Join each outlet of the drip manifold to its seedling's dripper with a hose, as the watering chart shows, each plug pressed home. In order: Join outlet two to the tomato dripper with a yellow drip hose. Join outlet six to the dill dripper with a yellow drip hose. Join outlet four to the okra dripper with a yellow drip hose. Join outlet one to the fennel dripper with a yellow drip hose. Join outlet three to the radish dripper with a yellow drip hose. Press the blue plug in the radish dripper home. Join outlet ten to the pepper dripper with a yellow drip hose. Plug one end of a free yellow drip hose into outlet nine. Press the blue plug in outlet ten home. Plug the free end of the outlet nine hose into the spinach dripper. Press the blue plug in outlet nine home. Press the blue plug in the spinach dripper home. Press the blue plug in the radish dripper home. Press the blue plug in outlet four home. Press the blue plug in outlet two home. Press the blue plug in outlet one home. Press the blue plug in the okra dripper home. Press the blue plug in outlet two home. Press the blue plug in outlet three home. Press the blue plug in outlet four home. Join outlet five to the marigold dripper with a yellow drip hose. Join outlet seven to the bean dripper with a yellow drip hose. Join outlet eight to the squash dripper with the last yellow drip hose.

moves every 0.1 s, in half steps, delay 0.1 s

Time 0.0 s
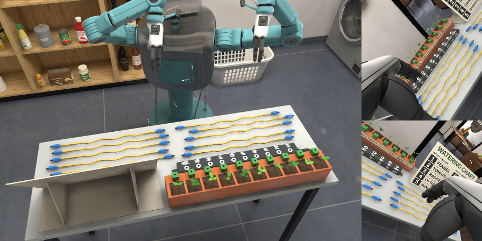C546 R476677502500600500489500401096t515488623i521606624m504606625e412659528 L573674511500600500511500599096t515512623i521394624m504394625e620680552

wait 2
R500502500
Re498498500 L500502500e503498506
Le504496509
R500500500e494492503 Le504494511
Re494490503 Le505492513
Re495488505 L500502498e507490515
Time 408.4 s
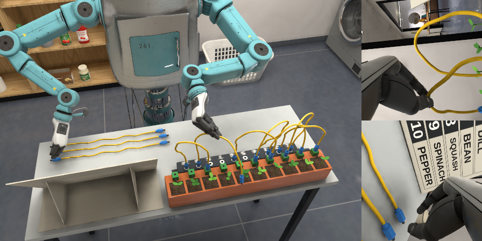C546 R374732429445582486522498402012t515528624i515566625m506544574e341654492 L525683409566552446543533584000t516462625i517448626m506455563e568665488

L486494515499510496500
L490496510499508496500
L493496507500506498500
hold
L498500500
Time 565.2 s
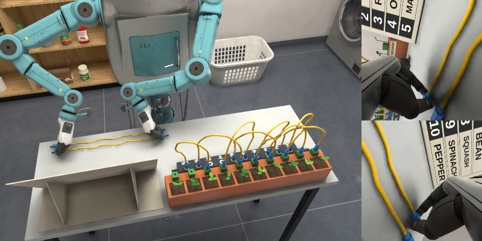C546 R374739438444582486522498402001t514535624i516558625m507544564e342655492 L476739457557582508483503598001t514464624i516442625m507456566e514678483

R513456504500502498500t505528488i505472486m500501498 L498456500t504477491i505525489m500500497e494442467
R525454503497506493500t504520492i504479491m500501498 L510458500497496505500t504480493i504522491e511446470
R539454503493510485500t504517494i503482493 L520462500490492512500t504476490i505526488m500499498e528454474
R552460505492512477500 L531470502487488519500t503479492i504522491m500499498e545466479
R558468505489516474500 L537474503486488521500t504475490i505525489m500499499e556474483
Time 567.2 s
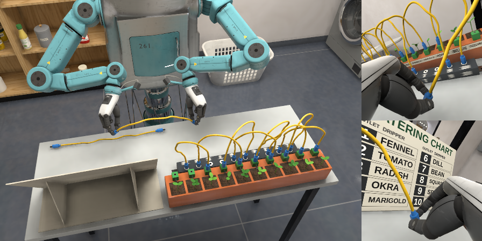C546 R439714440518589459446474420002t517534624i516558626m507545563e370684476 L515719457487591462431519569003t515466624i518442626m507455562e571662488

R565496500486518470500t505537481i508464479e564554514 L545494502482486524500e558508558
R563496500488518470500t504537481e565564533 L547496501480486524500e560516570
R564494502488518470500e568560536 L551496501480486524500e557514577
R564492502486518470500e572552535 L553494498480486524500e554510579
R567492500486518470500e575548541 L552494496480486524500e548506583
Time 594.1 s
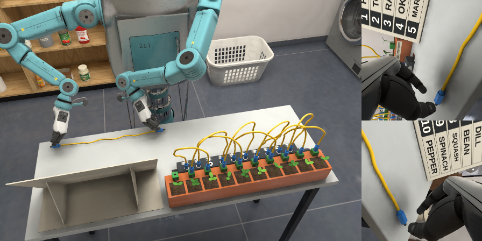C546 R369735446444582486522498402010t515529624i515565625m506543574e338652501 L472736466557582508483503598011t515472625i515435625m506456574e507669479

R502526502 L502526500e502522512
R500522502 L502520502e504522511
R498516500 L500516502e504518509
R498510502 L500512500e501516508
R498506500
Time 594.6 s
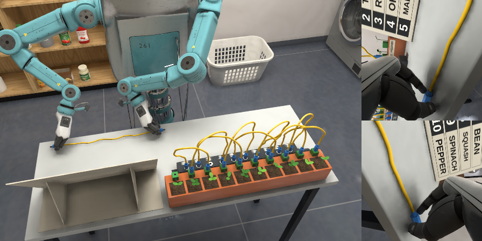C546 R370741446445582485522497402010t514529624i515565625m506543574e339656501 L472741466557582508483503598011t513471624i515435625m506456574e508674482

hold
Lt503501500
Rt502499500
Rt502502500i500497500 Lt503497500i500501501
R498502500t502504500i501495500 Lt502495500i500503500
Ri501495500 L502502500i500504500e505510503
Rt502504500i501494500 Lt502494500i500506500
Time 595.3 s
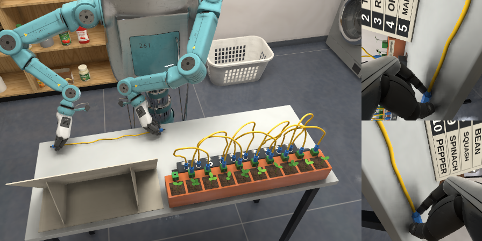C546 R370741446445582485522498402007t514531624i515562626m506543574e339656501 L472741466557582508483503598008t513470624i515436625m506456574e508675483

Rt501504500i501494500 Lt502495500
R498502500t501504500i501493499 Lt502495500i501505500
Rt502513496i503485494m500500499 Lt502493498i501508498
Rt504527488i506472486m500500497 Lt504479492i504522491m500500497
Rt506537480i508463478 Lt506466483i507534481
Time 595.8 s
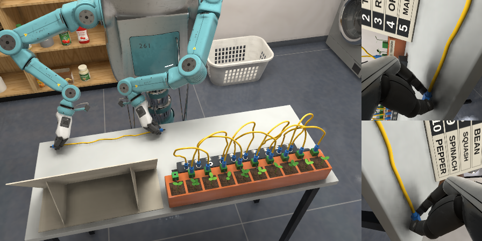C546 R370741446445582485522497403002t514534624i516558626m506543574e339656501 L472741466557582508483503598003t514466625i515439626m506456574e509676483

Ri508465480m500500497 Lt506464481i508537479m500500497
Rt506537481i508464479m500500497 Lt506463481i508537479m500500497
Rm500500497 Lm500500497
Rm500500497 Lm500500497
Lm500500497
R500500500m500500497 L500500500
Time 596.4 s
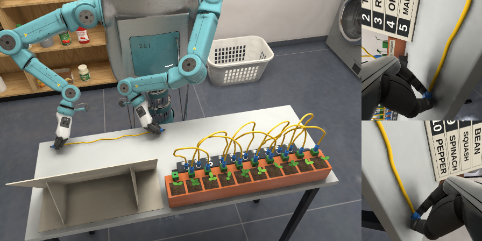C546 R370741446445582485522497402001t514535624i516558625m506544568e339656501 L473741466557582508483503598001t514464624i516441625m506456568e509676483

R502492500 L498492498m500500497
R504480499 L495478497t506466483i507534481m500500497e494476489
R509468496t505531486i506470485m500500497 L497464493t505472488i506528487m500500497e492460481
R515462491498502498500t504524490i505476489 L500460490498498502500t504479492i504521491m500500497e500456478
R532462486497506493500t503517494i503483493m500500497 L512464486494494509500t503483494i503518493e518466478
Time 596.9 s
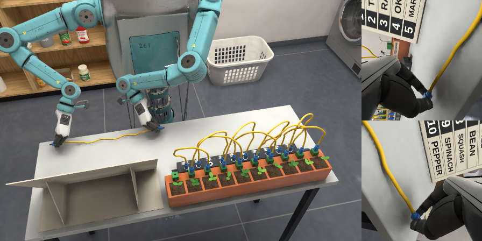C546 R372735445445582485521497402001t514535624i516558625m507544564e338653500 L472735464557582508482503598001t514464624i516441626m506456564e508669479

R547468479493510485500m500501498 L525470481488492514500m500499498e539476480
R557476477492514479500i503482493 L535478481485488519500t504483494e554486484
R562480474489516476500 L539484482484486523500e563496488
R565484476489518474500 L541486482482486526500e570502493
R567486475489518474500 L545486481480486526500e573506498
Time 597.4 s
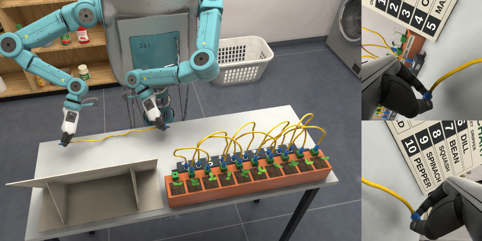C546 R387729439460590485507486401003t514534624i516558625m507545562e342661497 L480729459539592501471512595002t513465624i516441625m507455562e523666475

R569488477489518472500 L545488481478484524500t505482493
R569488477487518472500 L546490483478484524500m500500501
R567488477487518472500 L546490483480484526500
R565488480489518472500e539548480 L546490483480486526500
R566486482489520472500e543546480 L546492483480486526500
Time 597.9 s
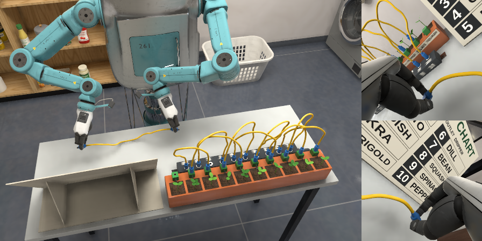C546 R406726432481596479485476404002t514534624i516558625m507545562e350675492 L492726454516598487454519586002t514465624i516441625m507455563e542666477

R566486484487520472500 L544492486480486526500
R566486485487518472500 L544490488480484524500
R565488490489518472500t504520493i504481492 L546490487480484524500
R564488492489518472500t503518494i503482493 L545490490480486524500
R562488494489518472500t504522492i504479491 L543490492482488524500
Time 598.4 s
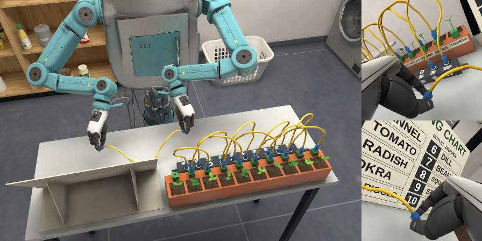C546 R425722428502595470461473412002t515534624i518558626m507545562e364688489 L503724449496595470437521575002t515465624i516441625m507455563e559666483

R558484495487518472500t504525490i503475489e552536494 L542488494482488524500
R557482498487520472500t504529487i502471485e552534494 L542488496482486524500
R559482499489520472500t507526489i497473486e557534498 L544488496482486524500
R559482501489518472500t510527488i503471486e559532501 L544490494482488522500
R557482501487518472500t511531485i505469483e558530503 L542490496482488522500t501482494
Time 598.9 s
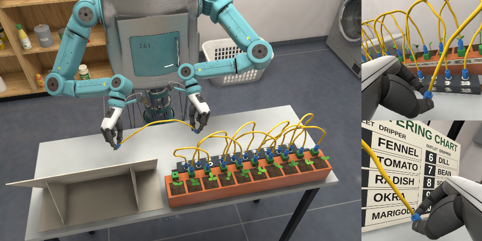C546 R443717427522587455438477425001t513535624i516558626m507545562e379698488 L515720447479585452424517563002t515465624i516441625m507455563e574666493

R557486501487518472500t510535482i506466481e560528507 L540492499484486523500e545512553
R559488501489518472500t509534483e563526509 L542492496484488523500e542520561
R562488503488518470500t506527488i505473487m500501499e567524508 L546492495482488522500e541516566
R565490500488520470500t504520492i503479491e571520507 L548494495482488522500e537514564
R569490499489520472500t503517494i502483493 L550494493484488521500e532510563
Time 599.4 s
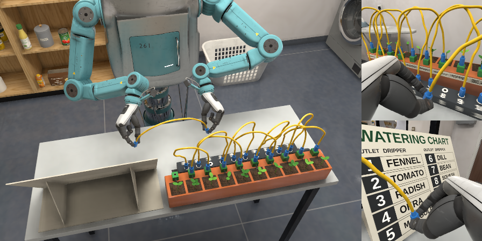C546 R460713426534573441421489440002t516535624i516558625m507546561e396705490 L527717445469571437414508551002t514465624i516441625m507455563e585669508

R573492497489518474500m500500501 L551496490485488519500e528506560
R576496494489514476500i503483493 L551498490487490517500e525504556
R571500489490512479500 L545500492488492512500e519502549
R565500488493510485500 L539500493492494510500e514502542
R553500488496508489500 L531500492493496507500e510502533
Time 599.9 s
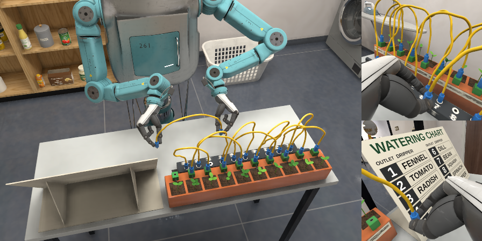C546 R477712423538562431413499451003t516534624i516558625m507545562e416706490 L538716442466560428410502544002t514465624i516441625m507455563e591670522

R545500490496506491500 L527502493495498505500e508500523
R533500492497504493500 L519502494497498505500e505500517
R525500493 L514502497e503502514
R514498497500500498500 L506500499
hold
